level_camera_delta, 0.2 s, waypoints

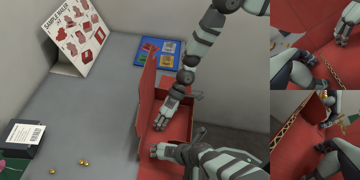R 137 731 505, -10 99 4, -56 -2 -83, 81, tips 12 -9 103, 17 83 106, 4 88 105, -11 90 102. L 120 719 366, 8 94 34, 97 0 -23, 49, tips 13 -8 104, 18 -69 105, 4 -69 105, -11 -70 102. Base. Camera 1504, 1 73 68, 100 -2 0

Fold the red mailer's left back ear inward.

R504511504502500498487t503503501i501492501m500495501r500499500 L483499469500500500502t499500500i500499500m500498500r500498500 B500500500
